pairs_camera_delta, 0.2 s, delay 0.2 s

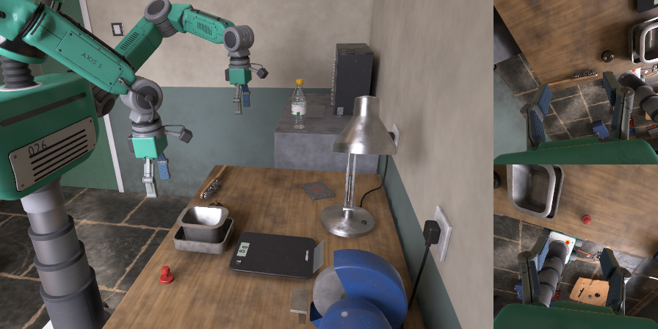R -208 47 844, 7 90 44, -12 44 -89, 75. L -14 -187 1168, 5 91 42, -31 42 -86, 76. Base. Camera 642, -4 -91 -41

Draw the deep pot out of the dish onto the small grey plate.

R: position x=+21 y=+31 z=+14 rotation rx=+4.0 ry=-15.2 rz=-15.6 grip=-57 | L: position x=-59 y=+63 z=-40 rotation rx=+3.6 ry=+20.5 rz=+3.7 grip=-30
